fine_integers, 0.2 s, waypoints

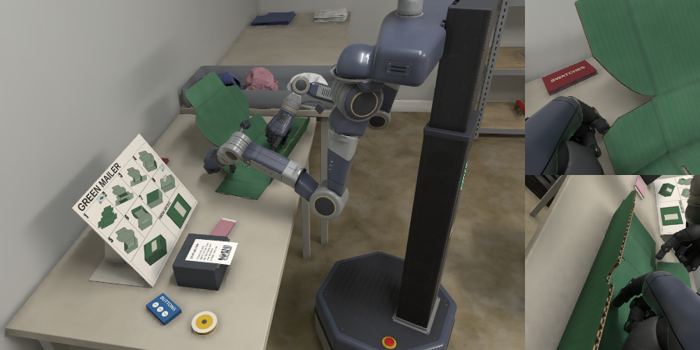R 455 -33 16, 27 1 -96, -3 100 1, 49, tips 12 3 124, 15 91 125, 6 43 74, -10 41 66, -22 39 60. L 543 189 38, 14 -44 -89, -99 -11 -11, 34, tips 15 -13 125, 15 -80 125, 6 -43 74, -10 -40 66, -21 -39 60. Base. Camera -253 1123 812, 47 -69 -56, -85 -52 -8
45459,-3320,1620,-441,28709,135,4935,1207,284,12421,1517,9099,12457,620,4339,7416,-957,4051,6585,-2168,3860,5976,54287,18915,3774,20926,-19248,6087,3373,1477,-1300,12457,1464,-8024,12540,642,-4322,7375,-1029,-4003,6575,-2147,-3917,5951,0,0,0

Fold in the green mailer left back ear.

45646,-3427,-360,-357,28903,-21,3384,1923,1696,12480,1617,8199,12657,622,4354,7399,-958,4049,6521,-2154,3854,5974,54418,18898,3594,20930,-19238,6048,3343,1484,-1286,12457,1467,-8031,12539,640,-4316,7377,-1046,-4015,6604,-2120,-3920,5956,-28,-2,0
